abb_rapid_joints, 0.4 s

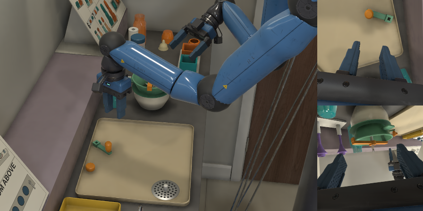R joints 64 -10 113 60 -111 -88, 344 -349 169, 62 57 -54, -67 74 0, 94. L joints -27 27 77 0 -105 -97, 538 -18 134, -1 0 -100, 83 -55 0, 38. Torso joints 806. Base. Camera 350 1219 1034, 4 -82 -58, -100 -6 3
T_ROB_R: MoveAbsJ [64.4,-10.4,112.9,59.9,-110.7,-88.0], vmax, fine, tool0;
T_ROB_R: g_MoveTo 94.0;
T_ROB_L: MoveAbsJ [-26.9,27.1,77.5,0.3,-104.8,-96.6], vmax, fine, tool0;
T_ROB_L: g_MoveTo 38.1;
Set_torso [805.5];
Set_base [0.0,0.0,0.0];

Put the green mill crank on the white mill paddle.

T_ROB_R: MoveAbsJ [67.1,-10.2,109.2,66.9,-111.3,-89.9], vmax, fine, tool0;
T_ROB_L: MoveAbsJ [-22.5,25.9,74.1,0.1,-100.1,-105.8], vmax, fine, tool0;
Set_base [0.0,-0.2,0.0];
